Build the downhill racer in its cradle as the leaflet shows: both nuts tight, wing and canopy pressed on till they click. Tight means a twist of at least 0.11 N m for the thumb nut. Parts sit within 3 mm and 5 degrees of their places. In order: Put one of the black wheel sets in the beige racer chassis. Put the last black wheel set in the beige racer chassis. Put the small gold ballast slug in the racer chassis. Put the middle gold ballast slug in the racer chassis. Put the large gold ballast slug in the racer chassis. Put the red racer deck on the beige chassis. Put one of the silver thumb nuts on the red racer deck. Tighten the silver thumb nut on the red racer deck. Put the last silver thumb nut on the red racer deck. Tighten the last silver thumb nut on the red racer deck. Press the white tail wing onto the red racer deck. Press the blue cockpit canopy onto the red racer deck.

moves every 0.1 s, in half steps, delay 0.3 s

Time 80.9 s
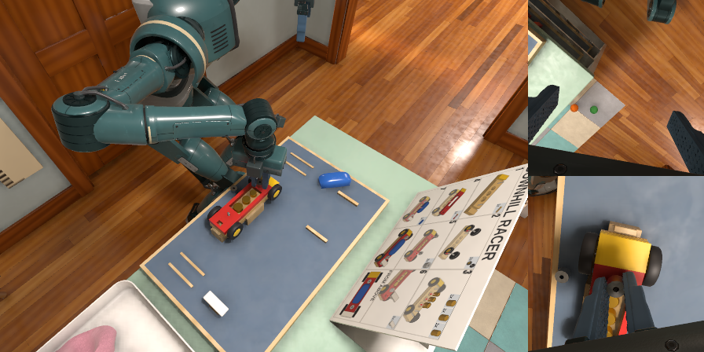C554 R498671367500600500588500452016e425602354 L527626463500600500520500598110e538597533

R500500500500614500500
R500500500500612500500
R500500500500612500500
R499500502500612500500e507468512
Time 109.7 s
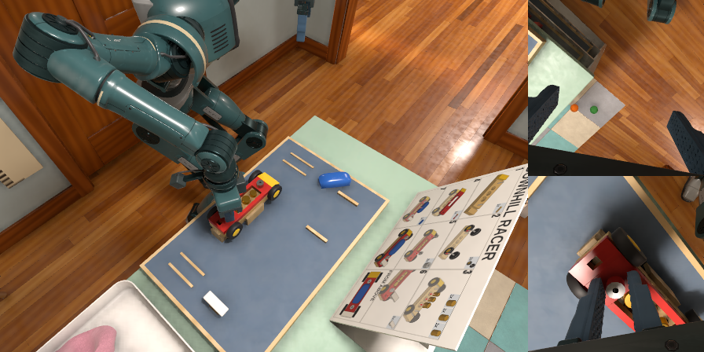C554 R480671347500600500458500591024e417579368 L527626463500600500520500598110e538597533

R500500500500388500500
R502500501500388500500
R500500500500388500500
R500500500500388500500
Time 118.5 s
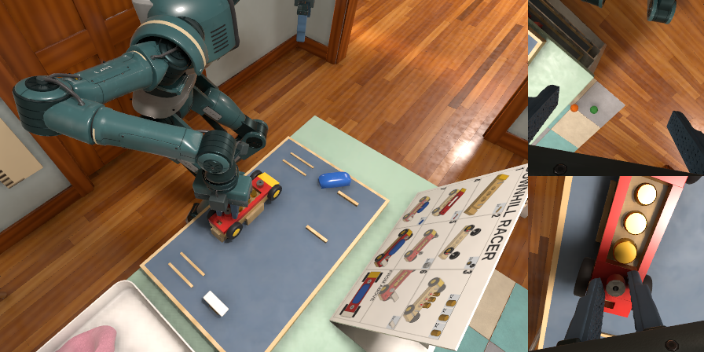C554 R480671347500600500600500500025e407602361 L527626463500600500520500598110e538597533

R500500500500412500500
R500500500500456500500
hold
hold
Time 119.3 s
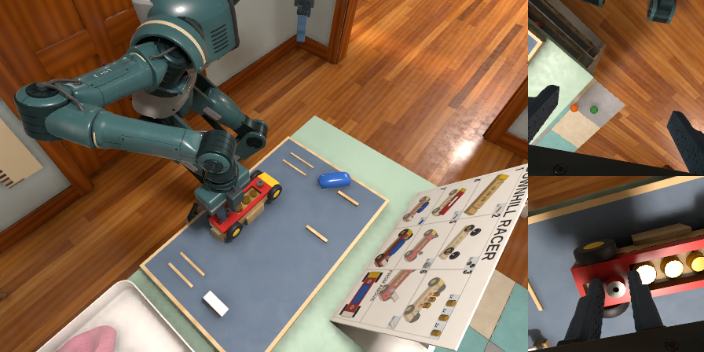C554 R480671347500600500568500573025e407604360 L527626463500600500520500598110e538597533

hold
R500500500500502500494
R500500500500526500500
R500500500500570500500
R500500500500600500500e502496501
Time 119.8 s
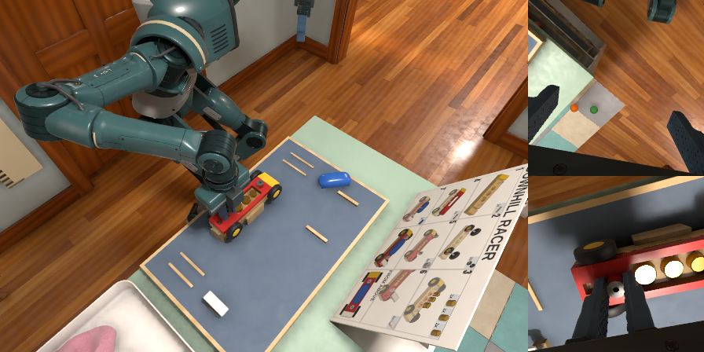C554 R480671347500600500568500573016e407604360 L527626463500600500520500598110e538597533

R501500498500610500500
R501500498500612500500
R500500500500612500500
R500500500500614500500
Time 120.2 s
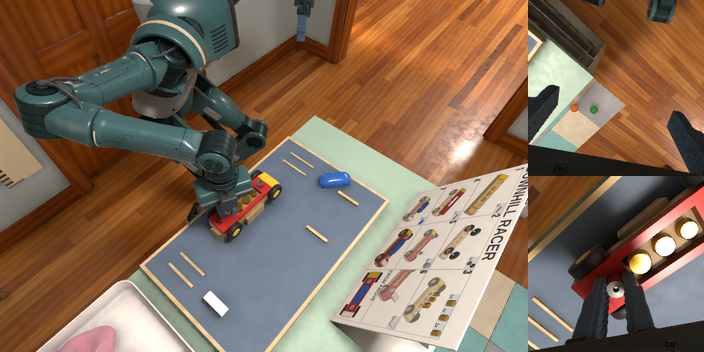C554 R480671347500600501596500528016e407603360 L527626463500600500520500598110e538597533

R500500500500612500500e501492502
R500500500500612500500
R500500500500612500500
R498500499500614500500
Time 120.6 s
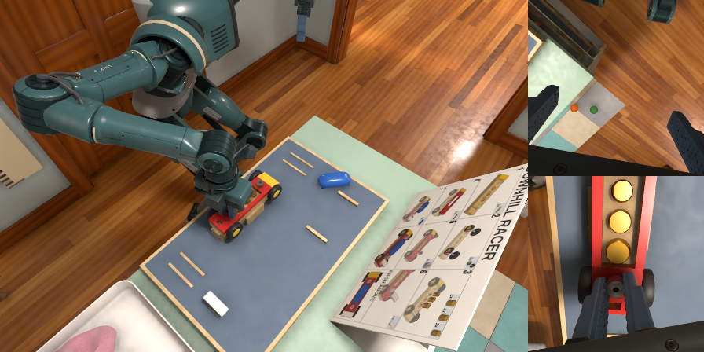C554 R480671347500600500579500439016e408600361 L527626463500600500520500598110e538597533

R498500499500612500500
R500500500500612500500e503490503
R500500500500612500500
R500500500500614500500
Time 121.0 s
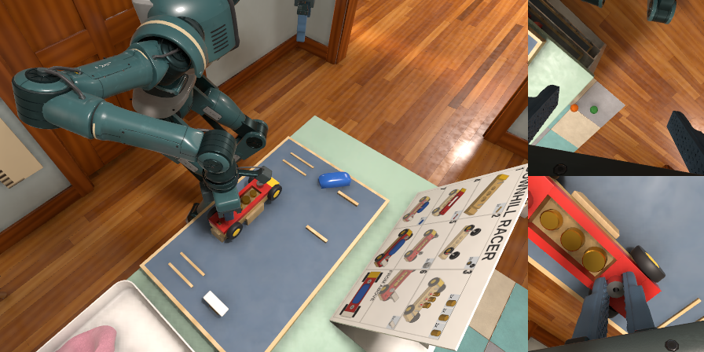C554 R480671347501600500508500400016e409597362 L528626463500600500520500598110e538597533

R500500500500612500500
R500500500500612500500
R500500500500612500500
R500500500500612500500e507482506
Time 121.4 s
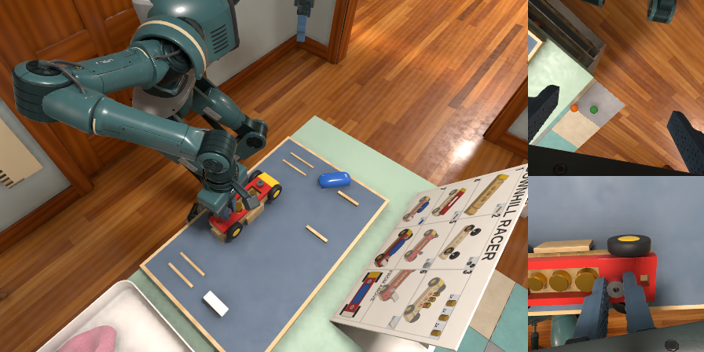C554 R480671347500600500431500428016e410594363 L527626463500600500520500598110e538597533

R500500500500612500500
R500500500500612500500
R500498500500614500500
R500498500500614500500
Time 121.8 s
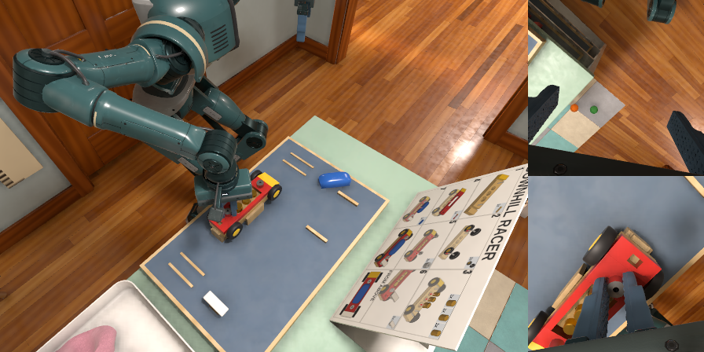C554 R480671347500600499400500502016e412589364 L527626463500600500520500598110e538597533

R500498500500612500500e514474510
R500500500500612500500
R500500500500612500500
R500500500500586500500
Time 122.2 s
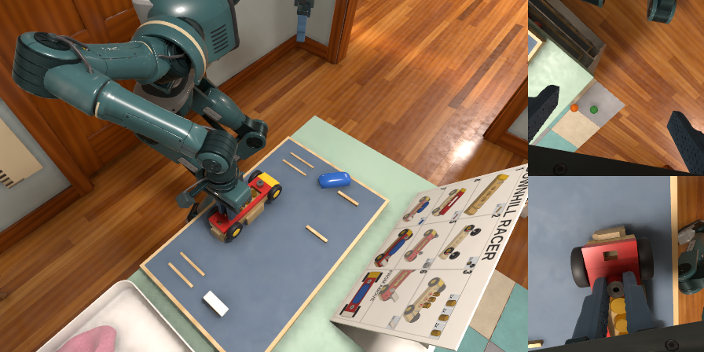C554 R480671347500600500428500569016e414585366 L527626463500600500520500598110e538597533

R500500500500544500500
hold
hold
R500500500500498500514
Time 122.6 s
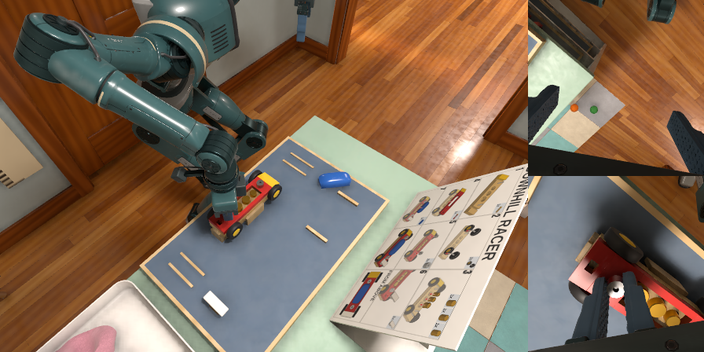C554 R480671347500600500490500599016e419578369 L527626463500600500520500598110e538597533

R500500500500498500509
hold
R500500500500500500500
R500500500500492500500
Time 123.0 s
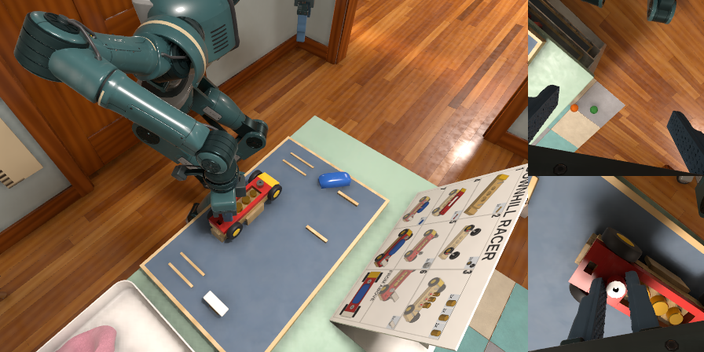C554 R480671347500600500490500600025e419578369 L527626463500600500520500598110e538597533

R500500500500454500500
R500500500500412500500
R500500500500392500500e475536485
R500500500500388500500
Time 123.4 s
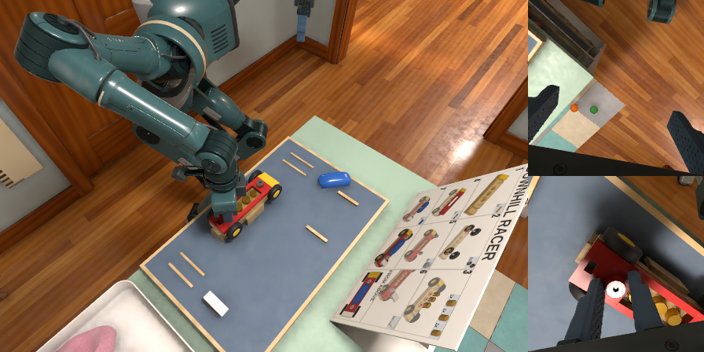C554 R480671347500600500476500597025e418579368 L527626463500600500520500598110e538597533

R500500500500388500500
R500500500500388500500
R500500500500388500500
R498500499500388500500
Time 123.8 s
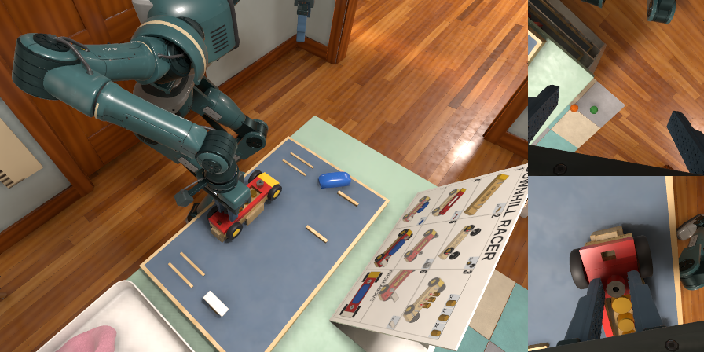C554 R480671347500600500413500549025e413586365 L527626463500600500520500598110e538597533

R500500500500388500500
R500500500498388499500
R500500500500388500500
R500500500500388500500
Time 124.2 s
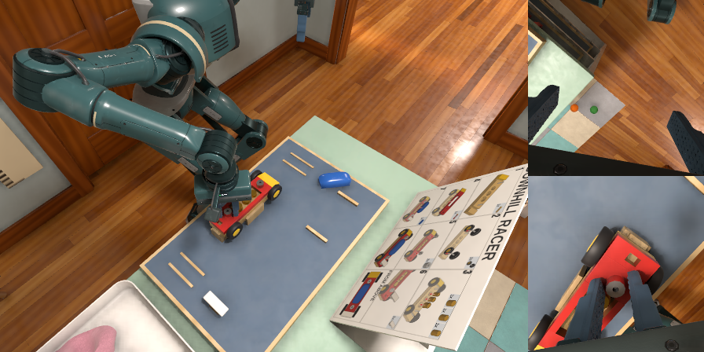C554 R480671347500600500405500468025e411591364 L527626463500600500520500598110e538597533

R500500500500388500500
R500500500500388500500
R500500500500388500500
R500500500500388500500e493522494
